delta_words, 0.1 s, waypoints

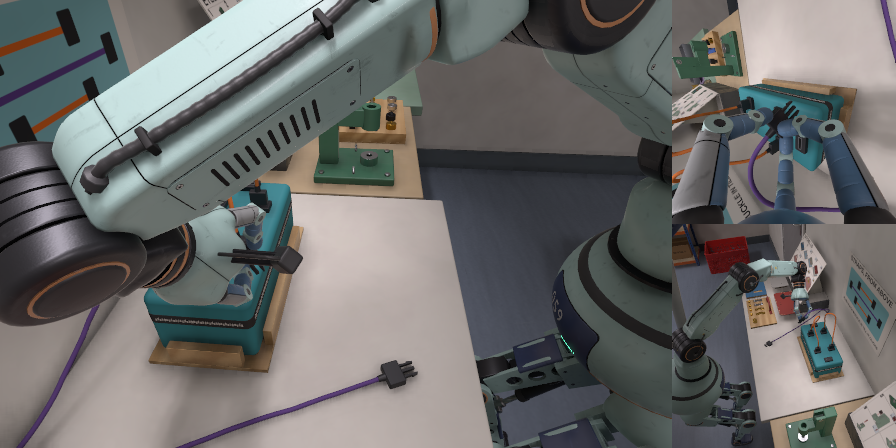R -109 313 345, 18 70 69, -56 65 -51, 16, tips 0 -23 146, 1 1 136, -19 15 146. Base. Camera 499, 0 61 80, 100 0 0

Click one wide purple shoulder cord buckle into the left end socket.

R left 22 up 4 away 1 tipaway 5 cw 9 tipleft 13 close 16t501520490i501500501m513475488 B499500500
